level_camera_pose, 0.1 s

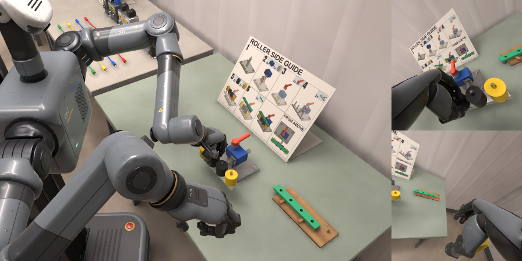R 15 559 320, 0 100 0, 100 0 3, 58, tips 16 9 123, 27 84 125, 6 84 125, -13 41 67. L 56 779 686, 1 100 2, -62 3 -78, 29, tips 17 -23 123, 26 -70 124, 6 -69 124, -13 -42 57. Base. Camera 892, 0 70 72, 100 0 0
R504640330500600500600500503058t500500500i500500500m500500500r500500500 L514695421501600502438503422029t500500500i500500500m500500500r500500500 B500500500

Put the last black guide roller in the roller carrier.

R504640330500600500600500504058r500500499 L514695421502600502438503422015t501491498i500506499m500505498r500499499
